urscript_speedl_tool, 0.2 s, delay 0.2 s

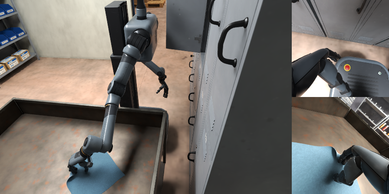R -403 888 525, -2 100 -1, -100 -2 -4, 38, tips 17 18 123, 26 71 124, 6 75 124, -13 41 67. L 91 1059 1384, -44 69 -58, -71 -66 -25, 96, tips 17 13 122, 29 -106 123, 6 -107 125, -18 -107 121. Camera 1501, -4 62 79, 100 6 0

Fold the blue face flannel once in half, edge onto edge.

speedl(in_tool([-0.001, 0.031, 0.001, 0.00, 0.00, 0.00]), a=5) # right
rq_move(62) # right
set_thumb([0.000, -0.030, -0.001]) # right
set_index([0.003, 0.038, 0.000]) # right
set_middle([0.000, 0.033, -0.001]) # right
set_ring([0.000, 0.000, 0.000]) # right
speedl(in_tool([0.000, 0.000, 0.000, 0.00, 0.00, 0.00]), a=5) # left
rq_move(0) # left
set_thumb([0.000, 0.000, 0.000]) # left
set_index([0.000, 0.000, 0.000]) # left
set_middle([0.000, 0.000, 0.000]) # left
set_ring([0.000, 0.000, 0.000]) # left
